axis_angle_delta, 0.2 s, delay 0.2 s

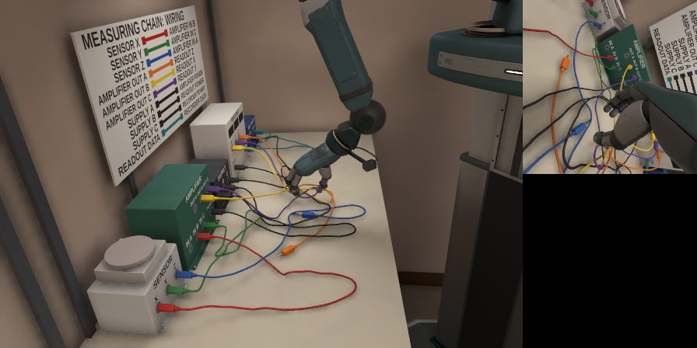R 326 -253 91, -7 -36 -93, 95 -31 5, 40, tips 15 20 124, 24 74 125, 7 75 125. Base. Camera 751 503 567, -34 -83 -44, -91 41 -9

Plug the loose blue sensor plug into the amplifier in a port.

position: -0.2 -1.0 -3.1; rotation: -0.82 0.10 0.57 26.3; gripper: 4.0; thumb: 0.0 0.0 0.0
base: 0.0 0.0 0.0
